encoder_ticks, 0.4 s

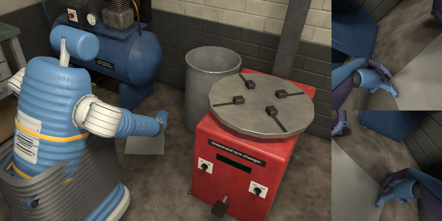R joints 74 0 -65 29 52 -29 -6, 926 34 16, -5 -3 -100, 83 55 -6, 33, tips 15 18 144, 24 66 142, 6 65 142, -9 32 70. L joints 44 15 -28 71 -9 -61 62, 803 244 16, -5 -3 -100, -86 -51 6, 35, tips 15 -16 144, 24 -66 142, 6 -66 142, -9 -31 70. Torso joints 31. Camera -512 -952 1584, 66 43 -62, 54 -84 -1
2889,2043,1304,2375,2636,1718,1976,33,15,18,144,24,66,142,6,65,142,-9,32,70,2552,2220,1725,2859,1950,1354,2752,35,15,-16,144,24,-66,142,6,-66,142,-9,-31,70,31

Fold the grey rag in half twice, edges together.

2887,2044,1303,2374,2633,1718,1977,7,16,44,143,22,55,138,6,54,138,-9,32,67,2551,2219,1725,2857,1950,1355,2753,18,15,-33,145,23,-57,140,6,-57,139,-9,-32,69,29
